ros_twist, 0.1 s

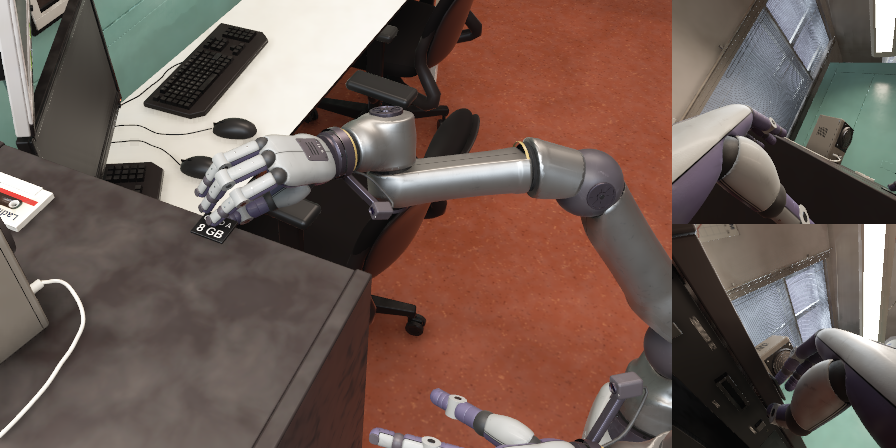R 698 -21 1363, 76 49 -42, 14 51 85, 25, tips 17 30 137, 24 72 138, 5 73 138, -14 73 134. L 448 190 1338, 91 -38 -19, -42 -76 -49, 106, tips 17 12 136, 28 -115 137, 5 -116 138, -18 -116 134. Camera 465 514 1953, 12 -67 -73, -98 -18 0

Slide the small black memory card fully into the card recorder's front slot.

right_twist: {linear: {x: -0.004, y: -0.005, z: -0.001}, angular: {x: 0.00, y: 0.00, z: 0.00}}
right_gripper: {position: 0.025}
right_thumb: {thumb_x: 0.000, thumb_y: 0.000, thumb_z: 0.000}
right_index: {index_x: 0.000, index_y: 0.000, index_z: 0.000}
right_middle: {middle_x: 0.000, middle_y: 0.000, middle_z: 0.000}
right_ring: {ring_x: 0.000, ring_y: 0.000, ring_z: 0.000}
left_twist: {linear: {x: 0.000, y: 0.000, z: 0.000}, angular: {x: 0.00, y: 0.00, z: 0.00}}
left_gripper: {position: 0.106}
left_thumb: {thumb_x: 0.000, thumb_y: 0.000, thumb_z: 0.000}
left_index: {index_x: 0.000, index_y: 0.000, index_z: 0.000}
left_middle: {middle_x: 0.000, middle_y: 0.000, middle_z: 0.000}
left_ring: {ring_x: 0.000, ring_y: 0.000, ring_z: 0.000}
